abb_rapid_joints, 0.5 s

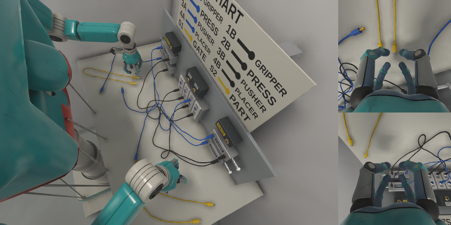R joints -10 22 -16 132 10 -91 -22, 334 -280 160, 44 1 -90, 63 71 31, 30, tips 0 -22 123, 22 0 123, 0 22 123, -22 0 123. L joints 10 27 -25 99 30 -94 -48, 373 279 69, 3 -2 -100, -23 97 -3, 32, tips 0 23 123, 23 0 123, 0 -23 123, -23 0 123. Torso joints 681. Base. Camera 237 -331 764, 26 40 -88, 91 -40 9
T_ROB_R: MoveAbsJ [-10.0,22.4,-16.0,132.0,9.6,-90.7,-21.6], vmax, fine, tool0;
T_ROB_R: g_MoveTo 30.1;
T_ROB_R: Set_thumb [0.0,-21.5,122.7];
T_ROB_R: Set_index [21.6,0.0,122.9];
T_ROB_R: Set_middle [0.0,22.0,123.4];
T_ROB_R: Set_ring [-22.3,0.0,122.7];
T_ROB_L: MoveAbsJ [10.4,27.4,-24.5,99.2,29.6,-94.0,-47.6], vmax, fine, tool0;
T_ROB_L: g_MoveTo 32.3;
T_ROB_L: Set_thumb [0.0,22.7,123.1];
T_ROB_L: Set_index [23.1,0.0,122.9];
T_ROB_L: Set_middle [0.0,-23.0,122.9];
T_ROB_L: Set_ring [-22.9,0.0,123.2];
Set_torso [681.4];
Set_base [0.0,0.0,0.0];

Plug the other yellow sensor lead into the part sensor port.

T_ROB_R: MoveAbsJ [-10.0,22.4,-16.0,132.1,9.6,-90.7,-21.5], vmax, fine, tool0;
T_ROB_R: g_MoveTo 30.3;
T_ROB_R: Set_thumb [0.0,-21.8,122.5];
T_ROB_R: Set_index [21.7,0.0,122.9];
T_ROB_R: Set_middle [0.0,22.0,123.6];
T_ROB_R: Set_ring [-22.3,0.0,122.6];
T_ROB_L: MoveAbsJ [7.8,27.8,-24.4,99.0,28.8,-88.6,-48.8], vmax, fine, tool0;
T_ROB_L: g_MoveTo 32.5;
T_ROB_L: Set_thumb [0.0,22.6,123.1];
T_ROB_L: Set_index [23.1,0.0,122.8];
T_ROB_L: Set_middle [0.0,-23.6,123.3];
T_ROB_L: Set_ring [-23.3,0.0,123.5];
Set_base [0.1,0.0,0.0];
